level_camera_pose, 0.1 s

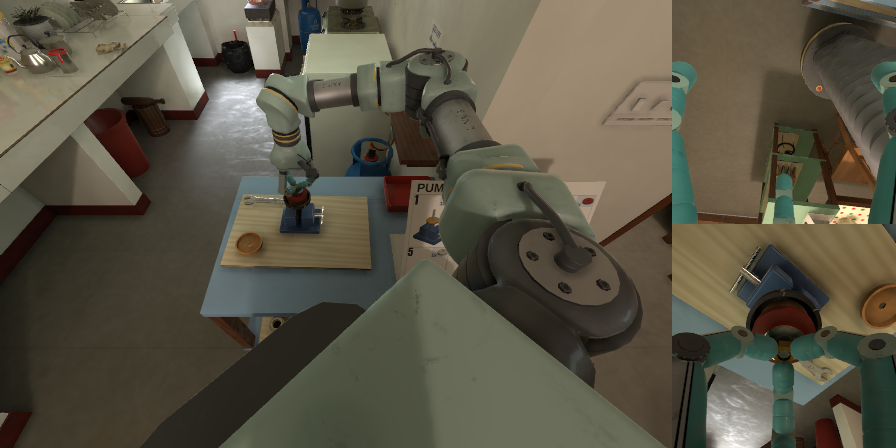R -106 502 501, 0 100 0, -99 0 -13, 13, tips 0 -15 132, 13 8 132, -13 7 132. L -433 236 69, 0 100 0, 75 0 66, 142, tips 0 82 147, 71 -41 147, -71 -41 147. Base. Head -41 53. Camera 664, 0 80 60, 100 0 0
R474626375500600500401500487013t500500500i500500500m500500500 L392559267500600500575500566142t500500500i500500500m500500500 B500500500 E500500

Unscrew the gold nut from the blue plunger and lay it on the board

R474625375500600500429500430000t500504497i493496496m506498496
